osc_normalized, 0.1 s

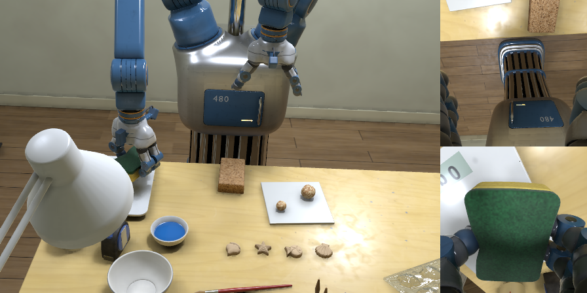R 566 -245 83, 0 0 -100, 53 85 0, 50, tips 0 -36 115, 15 36 117, -15 36 117. L 444 61 235, 0 0 -100, 0 -100 0, 115, tips 0 72 116, 15 -71 117, -15 -71 117. Camera 1486 -80 754, -83 3 -56, 0 100 5

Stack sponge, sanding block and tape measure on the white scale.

[0.013, -0.043, -0.010, 0.000, 0.001, -0.107, 0.39, 0.000, 0.000, 0.000, 0.000, 0.000, 0.000, 0.000, 0.000, 0.000, 0.000, 0.000, 0.000, 0.000, 0.000, 0.000, -1.00, 0.000, 0.000, 0.000, 0.000, 0.000, 0.000, 0.000, 0.000, 0.000]
